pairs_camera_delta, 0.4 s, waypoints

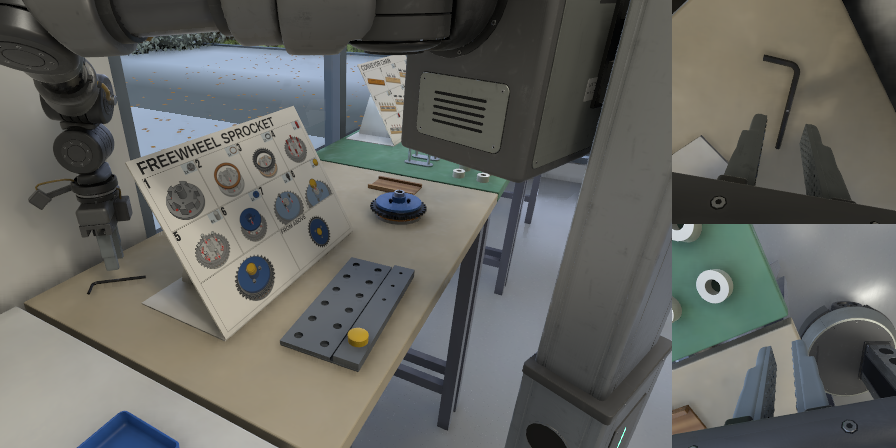R 432 -168 1179, 0 89 46, 78 29 -56, 15. L -402 61 819, 0 89 45, -23 -44 87, 30. Base. Camera 1358, 0 -89 -45

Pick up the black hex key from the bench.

R: position x=+0 y=+0 z=+0 rotation rx=-0.6 ry=-0.2 rz=-0.3 | L: position x=+29 y=+30 z=+25 rotation rx=+0.1 ry=+0.7 rz=+0.2 | base forward=+0 left=+0 turn_left=+0.0
